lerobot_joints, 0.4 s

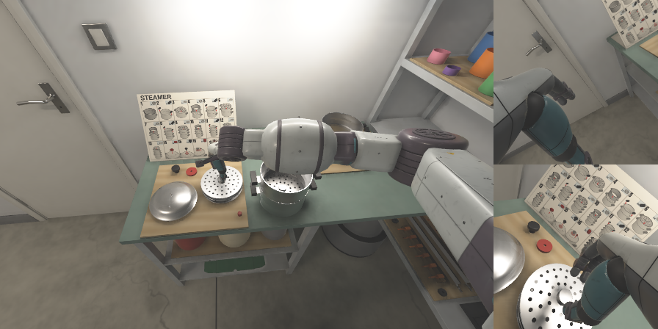R joints 89 34 -87 108 36 -69 67, 695 20 108, 0 0 -100, 97 26 0, 48, tips 22 25 153, 33 93 154, 9 93 154. L joints -41 70 65 111 80 -59 3, 498 664 263, 0 0 -100, -100 0 0, 119, tips 21 14 152, 30 -130 154, 6 -130 154. Torso joints 497. Base. Head -8 47. Camera 183 -11 684, 68 -9 -73, -14 -99 0
{"right_j1.pos": 88.7, "right_j2.pos": 33.6, "right_j3.pos": -87.3, "right_j4.pos": 108.2, "right_j5.pos": 35.8, "right_j6.pos": -69.5, "right_j7.pos": 67.1, "right_grip.pos": 40, "right_thumb_x.pos": 21.6, "right_thumb_y.pos": 25.1, "right_thumb_z.pos": 153.0, "right_index_x.pos": 33.3, "right_index_y.pos": 93.2, "right_index_z.pos": 154.4, "right_middle_x.pos": 9.0, "right_middle_y.pos": 92.8, "right_middle_z.pos": 154.0, "left_j1.pos": -40.6, "left_j2.pos": 69.7, "left_j3.pos": 65.3, "left_j4.pos": 111.4, "left_j5.pos": 80.0, "left_j6.pos": -58.8, "left_j7.pos": 3.2, "left_grip.pos": 100, "left_thumb_x.pos": 21.4, "left_thumb_y.pos": 13.5, "left_thumb_z.pos": 151.9, "left_index_x.pos": 29.9, "left_index_y.pos": -129.6, "left_index_z.pos": 153.6, "left_middle_x.pos": 5.8, "left_middle_y.pos": -130.1, "left_middle_z.pos": 154.5, "t1.pos": 496.7, "forward.pos": 0.0, "left.pos": 0.0, "turn_left.pos": 0.0, "pan.pos": -8.0, "tilt.pos": 47.0}

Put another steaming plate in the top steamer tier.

{"right_j1.pos": 87.2, "right_j2.pos": 33.4, "right_j3.pos": -87.6, "right_j4.pos": 107.2, "right_j5.pos": 34.3, "right_j6.pos": -68.4, "right_j7.pos": 67.3, "right_grip.pos": 40, "right_thumb_x.pos": 21.4, "right_thumb_y.pos": 24.2, "right_thumb_z.pos": 153.2, "right_index_x.pos": 33.6, "right_index_y.pos": 91.9, "right_index_z.pos": 154.6, "right_middle_x.pos": 9.0, "right_middle_y.pos": 91.9, "right_middle_z.pos": 154.2, "left_j1.pos": -40.6, "left_j2.pos": 69.7, "left_j3.pos": 65.3, "left_j4.pos": 111.3, "left_j5.pos": 80.0, "left_j6.pos": -58.8, "left_j7.pos": 3.2, "left_grip.pos": 100, "left_thumb_x.pos": 21.4, "left_thumb_y.pos": 13.5, "left_thumb_z.pos": 151.9, "left_index_x.pos": 29.9, "left_index_y.pos": -129.6, "left_index_z.pos": 153.6, "left_middle_x.pos": 5.8, "left_middle_y.pos": -130.1, "left_middle_z.pos": 154.5, "t1.pos": 496.6, "forward.pos": 0.1, "left.pos": 0.2, "turn_left.pos": 0.0, "pan.pos": -8.0, "tilt.pos": 47.0}
